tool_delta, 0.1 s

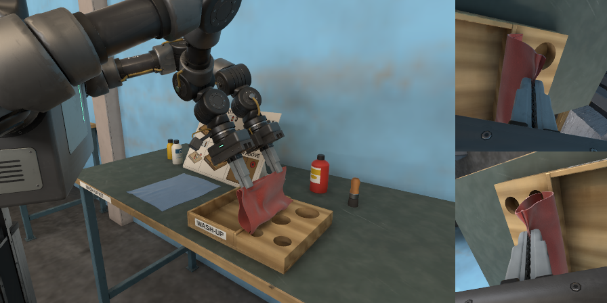R 41 255 624, 40 85 -34, -64 52 56, 3. L 133 256 730, 39 85 -34, 65 -52 -56, 3. Base. Camera 401, 0 27 96, 100 2 0

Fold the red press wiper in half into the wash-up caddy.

R502518507500500500501 L500481506500500500501 B500500500
